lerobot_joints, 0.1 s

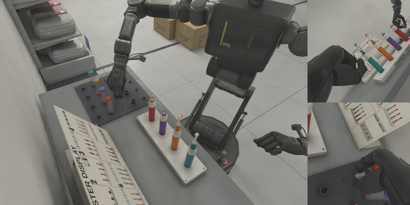R joints 66 80 -79 109 71 -40 16, 452 -366 89, 0 1 -100, 95 33 0, 5, tips 15 37 124, 24 56 125, 6 58 125, -10 43 56, -22 42 51. L joints 14 83 -51 111 29 39 19, 387 249 118, 55 -57 -61, -25 59 -77, 0, tips 35 -65 102, 21 -42 64, 6 -40 64, -10 -38 59, -22 -37 55. Torso joints 276. Base. Camera 916 159 741, -57 -40 -72, -59 80 2
{"right_j1.pos": 66.1, "right_j2.pos": 80.2, "right_j3.pos": -79.2, "right_j4.pos": 109.0, "right_j5.pos": 71.1, "right_j6.pos": -40.4, "right_j7.pos": 15.7, "right_grip.pos": 6, "right_thumb_x.pos": 14.7, "right_thumb_y.pos": 36.6, "right_thumb_z.pos": 123.7, "right_index_x.pos": 23.9, "right_index_y.pos": 55.6, "right_index_z.pos": 125.2, "right_middle_x.pos": 6.0, "right_middle_y.pos": 58.3, "right_middle_z.pos": 125.0, "right_ring_x.pos": -10.1, "right_ring_y.pos": 43.3, "right_ring_z.pos": 55.7, "right_little_x.pos": -21.9, "right_little_y.pos": 42.0, "right_little_z.pos": 50.9, "left_j1.pos": 13.5, "left_j2.pos": 82.7, "left_j3.pos": -51.1, "left_j4.pos": 110.7, "left_j5.pos": 29.2, "left_j6.pos": 38.5, "left_j7.pos": 18.8, "left_grip.pos": 0, "left_thumb_x.pos": 34.7, "left_thumb_y.pos": -65.1, "left_thumb_z.pos": 102.2, "left_index_x.pos": 20.7, "left_index_y.pos": -42.2, "left_index_z.pos": 63.7, "left_middle_x.pos": 5.8, "left_middle_y.pos": -39.8, "left_middle_z.pos": 64.2, "left_ring_x.pos": -9.9, "left_ring_y.pos": -37.7, "left_ring_z.pos": 58.8, "left_little_x.pos": -22.1, "left_little_y.pos": -37.4, "left_little_z.pos": 54.9, "t1.pos": 275.9, "forward.pos": 0.0, "left.pos": 0.0, "turn_left.pos": 0.0}

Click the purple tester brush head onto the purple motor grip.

{"right_j1.pos": 69.3, "right_j2.pos": 81.4, "right_j3.pos": -76.2, "right_j4.pos": 111.7, "right_j5.pos": 74.2, "right_j6.pos": -46.1, "right_j7.pos": 15.5, "right_grip.pos": 0, "right_thumb_x.pos": 16.8, "right_thumb_y.pos": 48.1, "right_thumb_z.pos": 119.7, "right_index_x.pos": 22.8, "right_index_y.pos": 48.7, "right_index_z.pos": 122.7, "right_middle_x.pos": 5.4, "right_middle_y.pos": 51.2, "right_middle_z.pos": 122.1, "right_ring_x.pos": -10.2, "right_ring_y.pos": 43.6, "right_ring_z.pos": 55.4, "right_little_x.pos": -21.2, "right_little_y.pos": 41.1, "right_little_z.pos": 50.8, "left_j1.pos": 13.5, "left_j2.pos": 82.7, "left_j3.pos": -51.1, "left_j4.pos": 110.7, "left_j5.pos": 29.2, "left_j6.pos": 38.5, "left_j7.pos": 18.8, "left_grip.pos": 0, "left_thumb_x.pos": 34.7, "left_thumb_y.pos": -64.9, "left_thumb_z.pos": 101.4, "left_index_x.pos": 20.8, "left_index_y.pos": -42.1, "left_index_z.pos": 63.7, "left_middle_x.pos": 5.8, "left_middle_y.pos": -39.8, "left_middle_z.pos": 64.1, "left_ring_x.pos": -10.0, "left_ring_y.pos": -37.7, "left_ring_z.pos": 58.7, "left_little_x.pos": -21.7, "left_little_y.pos": -37.1, "left_little_z.pos": 54.9, "t1.pos": 275.9, "forward.pos": -0.1, "left.pos": 0.0, "turn_left.pos": 0.0}
